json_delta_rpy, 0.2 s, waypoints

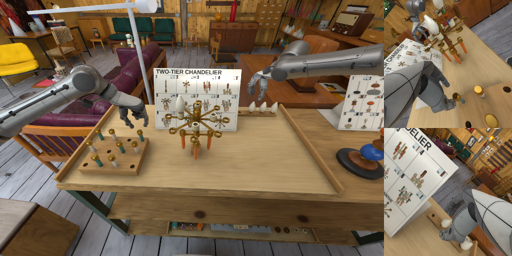R 784 -277 974, -1 0 -100, 96 26 -1, 47, tips 13 19 134, 26 82 135, 7 82 135, -11 43 71. L 582 245 938, 0 0 -100, -26 97 0, 21, tips 14 -25 135, 16 -78 136, 7 -47 80, -11 -44 71. Base. Camera 139 4 1335, 74 3 -67, 4 -100 0

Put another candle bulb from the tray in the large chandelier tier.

{"right": {"position": {"x": 45.4, "y": -19.3, "z": -22.8}, "rotation": {"roll": -0.1, "pitch": -0.9, "yaw": 8.2}, "grip": 0.44, "thumb": {"thumb_x": 0.4, "thumb_y": -0.4, "thumb_z": 0.0}, "ring": {"ring_x": 0.0, "ring_y": 0.2, "ring_z": -0.4}}, "left": {"position": {"x": 0.2, "y": 0.0, "z": -0.2}, "rotation": {"roll": -0.1, "pitch": 0.1, "yaw": 0.0}, "thumb": {"thumb_x": -0.3, "thumb_y": -0.1, "thumb_z": 0.0}, "index": {"index_x": -0.2, "index_y": 0.5, "index_z": 0.0}, "middle": {"middle_x": -0.2, "middle_y": -0.1, "middle_z": -0.5}, "ring": {"ring_x": 0.0, "ring_y": -0.2, "ring_z": -0.4}}}
